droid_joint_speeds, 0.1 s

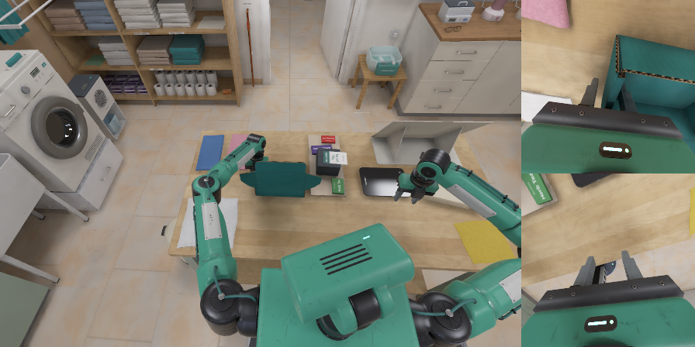R joints 83 66 -68 119 95 -105 62, 484 -333 1141, 0 0 -100, -14 -99 0, 50. L joints 81 22 -98 49 100 -92 26, 709 238 912, -32 0 -95, 0 -100 0, 36. Torso joints 709. Base. Camera -23 118 1988, 58 8 -81, 7 -100 -5

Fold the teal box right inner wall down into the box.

[0.06, -0.02, 0.03, -0.03, 0.05, -0.06, 0.01, 0.55, 0.44, 0.18, -0.19, 0.37, 0.30, -0.12, 0.21, 0.67, -0.034, 0.000, 0.000, 0.00]
